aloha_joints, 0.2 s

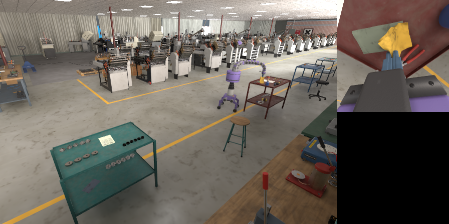R joints -49 26 25 3 -8 28 -28, 682 143 156, 0 1 -100, 47 -88 -1, 4. Torso joints 155. Base. Camera 735 -4808 1256, -44 79 -43, 88 48 0
[-0.858, 0.456, 0.438, 0.059, -0.148, 0.490, -0.485, 0.04, 0.155, 0.000, 0.000, 0.000]

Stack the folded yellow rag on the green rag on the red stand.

[-0.906, 0.455, 0.449, 0.078, -0.154, 0.464, -0.445, 0.00, 0.155, 0.000, 0.000, 0.000]
